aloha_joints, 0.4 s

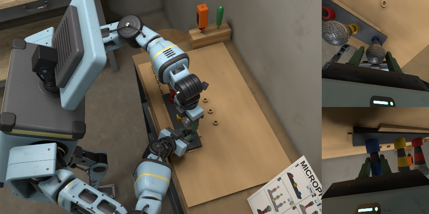R joints 114 43 -108 122 11 -39 80, 539 -53 77, 67 58 -46, -65 76 -1, 27. L joints 135 -2 -104 66 -68 84 92, 540 -51 159, 1 0 -100, 47 -89 0, 62. Torso joints 406. Base. Camera 430 -739 1291, 1 56 -83, 99 -11 -6
[2.360, -0.028, -1.822, 1.160, -1.180, 1.470, 1.612, 0.56, 1.985, 0.751, -1.890, 2.131, 0.198, -0.688, 1.404, 0.25, 0.406, 0.000, 0.000, 0.000]

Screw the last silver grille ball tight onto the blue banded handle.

[2.409, -0.043, -1.901, 1.165, -1.105, 1.419, 2.478, 0.56, 1.984, 0.751, -1.889, 2.131, 0.195, -0.688, 1.405, 0.00, 0.406, 0.000, 0.000, 0.000]
